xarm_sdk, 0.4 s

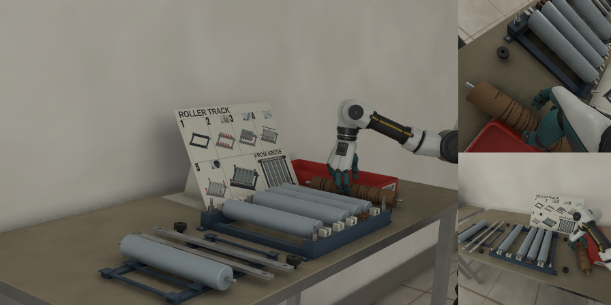R 466 -189 54, -27 -44 -86, 44 74 -52, 51, tips 15 14 125, 24 80 125, 6 80 126, -10 40 66, -21 39 60. Base. Camera 727 1868 532, 5 -98 -19, -100 -6 5
arm.set_servo_cartesian([465.8, -188.8, 54.1, -149.0, -0.2, 149.0])
arm.set_gripper_position(455)
arm.move_thumb(15.2, 13.5, 124.7)
arm.move_index(24.2, 79.7, 125.3)
arm.move_middle(6.2, 80.2, 125.6)
arm.move_ring(-10.2, 40.2, 66.2)
arm.move_little(-21.0, 38.9, 59.6)
base.move(0.0, 0.0, 0.0)

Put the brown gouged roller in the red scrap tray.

arm.set_servo_cartesian([460.2, -197.9, 36.3, -145.3, 0.0, 149.0])
arm.set_gripper_position(454)
arm.move_thumb(14.5, 13.8, 124.0)
arm.move_index(24.6, 79.0, 125.4)
arm.move_ring(-10.3, 40.5, 65.3)
arm.move_little(-20.7, 38.8, 59.7)
base.move(-0.1, -0.2, 0.0)
